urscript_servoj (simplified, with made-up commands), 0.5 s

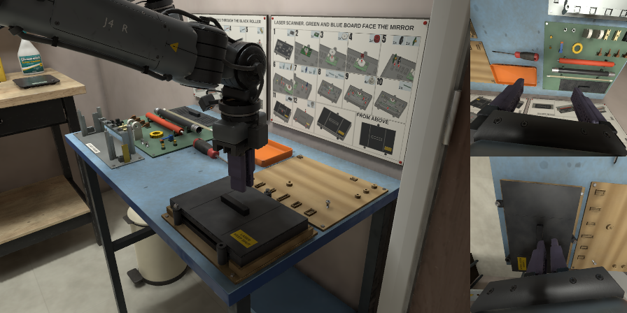R joints -36 1 -1 109 -2 -73 79, 206 -242 79, 0 0 -100, 97 25 0, 13. L joints -22 -1 -5 125 -34 -93 31, 323 170 235, 19 -2 -98, 12 99 0, 94. Torso joints 728. Base. Camera -147 -679 385, 56 72 -41, 78 -62 -3
right: servoj([-0.6209, 0.0236, -0.0195, 1.9034, -0.0285, -1.2803, 1.3719])
right: rq_move(219)
left: servoj([-0.3828, -0.0088, -0.0786, 2.1847, -0.6002, -1.6204, 0.5415])
left: rq_move(0)
set_torso([0.728])
set_base([0.000, 0.000, 0.0000])

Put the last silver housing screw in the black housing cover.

right: servoj([-0.3173, -0.0389, 0.2058, 1.7038, -0.1426, -1.3807, 1.2479])
left: servoj([-0.3826, -0.0099, -0.0781, 2.1841, -0.6001, -1.6209, 0.5404])
